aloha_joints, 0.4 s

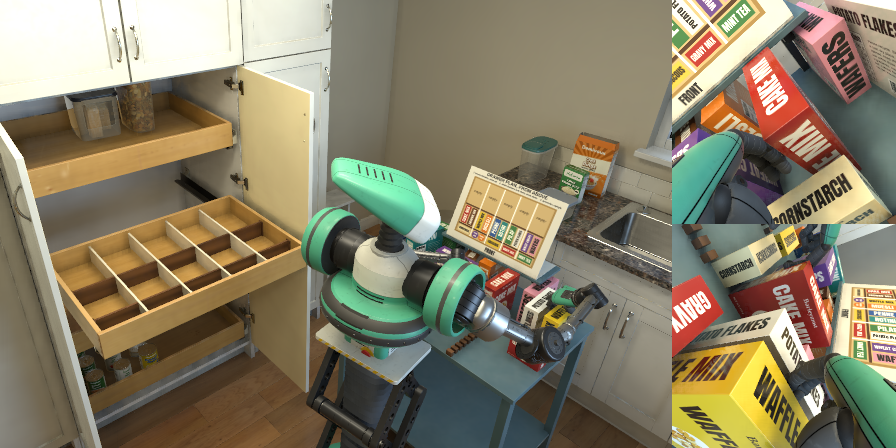R joints 41 40 -21 60 82 -66 -103, 614 -355 969, 50 -8 -86, 16 99 0, 61, tips 15 8 125, 24 85 126, 6 85 126, -10 40 66, -22 39 59. L joints 55 12 -73 78 24 -67 57, 542 -48 926, 0 0 -100, -99 16 0, 60, tips 15 -9 124, 23 -84 125, 6 -85 125, -10 -40 66, -21 -40 59. Torso joints 380. Base. Camera -1053 -630 2153, 69 52 -50, 62 -78 4
[0.963, 0.217, -1.275, 1.357, 0.414, -1.169, 0.997, 0.62, 0.015, -0.009, 0.124, 0.023, -0.084, 0.125, 0.006, -0.085, 0.125, -0.010, -0.040, 0.066, -0.021, -0.040, 0.059, 0.717, 0.690, -0.373, 1.046, 1.427, -1.151, -1.791, 0.64, 0.015, 0.008, 0.125, 0.024, 0.085, 0.126, 0.006, 0.085, 0.126, -0.010, 0.040, 0.066, -0.022, 0.039, 0.059, 0.380, 0.000, 0.000, 0.000]

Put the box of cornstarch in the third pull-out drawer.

[0.935, 0.197, -1.307, 1.287, 0.383, -1.096, 1.019, 0.63, 0.015, -0.010, 0.124, 0.023, -0.084, 0.125, 0.006, -0.084, 0.125, -0.010, -0.040, 0.067, -0.021, -0.040, 0.059, 0.716, 0.690, -0.373, 1.047, 1.426, -1.149, -1.791, 0.64, 0.015, 0.008, 0.125, 0.023, 0.084, 0.126, 0.006, 0.085, 0.126, -0.010, 0.040, 0.066, -0.021, 0.039, 0.060, 0.380, 0.000, 0.000, 0.000]
